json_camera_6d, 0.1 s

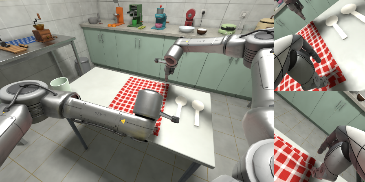R 210 -97 826, 0 77 64, 33 -60 73, 24, tips 14 23 134, 16 79 136, 7 47 80, -11 44 71. L 84 134 548, 0 77 64, -33 60 -73, 24, tips 14 -23 134, 16 -79 136, 7 -47 80, -11 -43 72. Head -21 39. Camera 534, 0 -77 -63
{"right": {"position": [0.210, -0.097, 0.826], "rotation": [-0.945, -0.211, 0.252, 0.328, -0.600, 0.729], "gripper": 0.024, "thumb": [0.014, 0.023, 0.134], "index": [0.016, 0.079, 0.136], "middle": [0.007, 0.047, 0.080], "ring": [-0.011, 0.044, 0.071]}, "left": {"position": [0.084, 0.134, 0.548], "rotation": [0.945, 0.210, -0.252, -0.328, 0.600, -0.730], "gripper": 0.024, "thumb": [0.014, -0.023, 0.134], "index": [0.016, -0.079, 0.136], "middle": [0.007, -0.047, 0.080], "ring": [-0.011, -0.043, 0.072]}, "head": [-0.372, 0.681]}

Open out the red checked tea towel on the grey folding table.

{"right": {"position": [0.209, -0.100, 0.824], "rotation": [-0.945, -0.210, 0.252, 0.328, -0.599, 0.731], "gripper": 0.023, "thumb": [0.014, 0.023, 0.134], "index": [0.017, 0.079, 0.135], "middle": [0.007, 0.047, 0.080], "ring": [-0.011, 0.043, 0.071]}, "left": {"position": [0.083, 0.130, 0.546], "rotation": [0.944, 0.211, -0.252, -0.329, 0.598, -0.731], "gripper": 0.024, "thumb": [0.014, -0.022, 0.134], "index": [0.016, -0.078, 0.136], "middle": [0.006, -0.047, 0.081], "ring": [-0.011, -0.043, 0.072]}, "head": [-0.372, 0.681]}
